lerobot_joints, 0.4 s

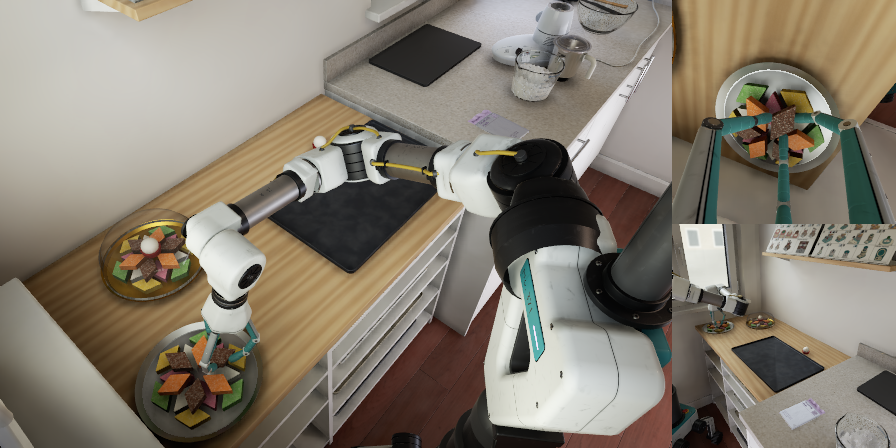R joints 58 41 -66 105 -121 85 102, 522 -90 50, 23 10 -97, -70 71 -9, 33, tips 0 -26 199, 20 12 199, -17 9 199. Torso joints 436. Base. Camera 243 302 915, 8 -66 -74, -99 -12 0
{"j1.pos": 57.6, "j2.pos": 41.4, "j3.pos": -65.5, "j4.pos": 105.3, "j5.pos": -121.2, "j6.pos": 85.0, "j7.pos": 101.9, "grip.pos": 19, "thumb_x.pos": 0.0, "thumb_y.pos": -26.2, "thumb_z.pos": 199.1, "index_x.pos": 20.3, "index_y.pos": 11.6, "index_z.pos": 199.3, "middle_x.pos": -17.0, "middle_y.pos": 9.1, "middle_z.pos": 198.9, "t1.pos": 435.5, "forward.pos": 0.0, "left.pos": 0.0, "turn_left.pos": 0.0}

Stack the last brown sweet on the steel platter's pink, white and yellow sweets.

{"j1.pos": 57.3, "j2.pos": 41.1, "j3.pos": -65.7, "j4.pos": 105.2, "j5.pos": -121.7, "j6.pos": 84.7, "j7.pos": 102.0, "grip.pos": 10, "thumb_x.pos": 0.0, "thumb_y.pos": -22.2, "thumb_z.pos": 198.6, "index_x.pos": 16.8, "index_y.pos": 7.6, "index_z.pos": 198.3, "middle_x.pos": -16.3, "middle_y.pos": 7.1, "middle_z.pos": 198.4, "t1.pos": 435.5, "forward.pos": -0.2, "left.pos": 0.0, "turn_left.pos": 0.0}
